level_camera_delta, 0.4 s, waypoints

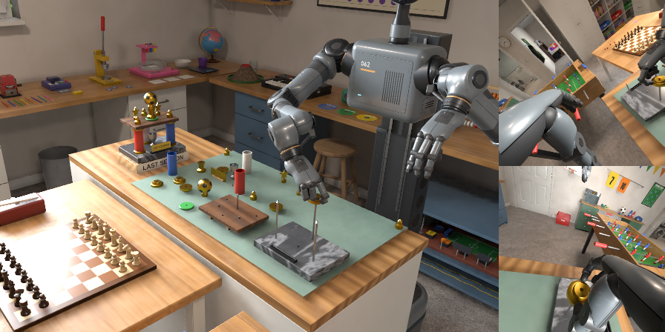R 203 627 1186, 26 96 11, 33 2 -94, 25, tips 18 18 108, 26 74 109, 6 44 65, -13 42 58. L 447 445 1047, 0 100 0, 73 0 68, 96, tips 17 13 122, 29 -106 123, 6 -107 125, -18 -107 121. Base. Camera 799, 1 40 91, 100 -2 0

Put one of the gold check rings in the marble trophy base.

R500511499500500499485t501507499i499493498m500501498r500501498 L500500500 B500500500
